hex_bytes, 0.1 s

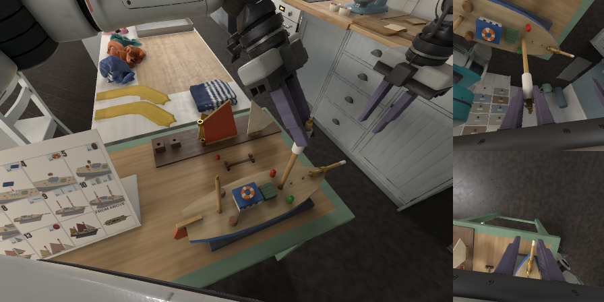R 382 334 370, -1 100 1, 37 1 -93, 36. L 150 257 249, 49 77 -40, 62 0 78, 20. Base. Head 9 51. Camera 572, 0 77 63, 100 0 0

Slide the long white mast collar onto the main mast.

800800800800800800B8684D7FC851800800800E18800800800800800
